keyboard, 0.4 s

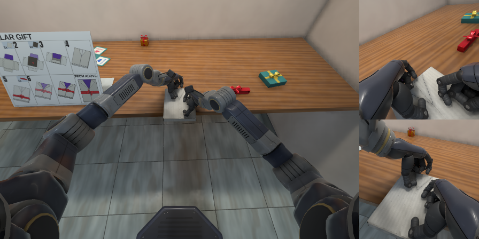R 18 543 464, -50 86 0, -1 0 100, 31, tips 17 15 108, 16 79 108, 6 44 74, -10 40 66, -21 39 59. L 2 540 557, 41 91 -10, -38 7 -92, 31, tips 14 -15 108, 16 -79 108, 6 -44 74, -10 -41 66, -21 -39 60. Base. Head 0 54. Camera 560, 0 81 59, 100 0 0

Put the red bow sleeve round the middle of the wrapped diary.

R> d1 x1 thumb -1 0 0 L> d11 f5 s5 k2 e15 j4 thumb 2 1 0
